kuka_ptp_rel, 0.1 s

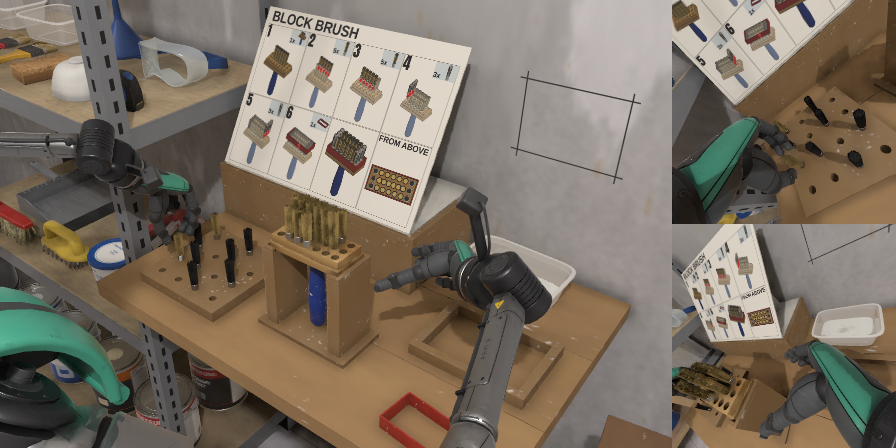R joints 58 47 -44 76 -71 55 -157, 615 -166 147, -19 86 -47, 98 13 -17, 96, tips 15 -12 123, 21 106 124, 4 106 125, -12 107 122, -28 104 102. L joints 82 66 -83 110 51 -59 54, 552 253 75, 0 0 -100, -100 0 0, 26, tips 14 -26 125, 24 -68 126, 6 -67 125, -10 -40 66, -21 -39 59. Torso joints 229. Base. Camera -27 -575 692, 66 54 -53, 63 -78 -1

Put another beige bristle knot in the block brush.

L: PTP_REL {A1 -0.13, A2 -0.09, A3 -0.04, A4 -0.07, A5 -0.16, A6 0.08, A7 0.10}
L: GRIP(26.3)
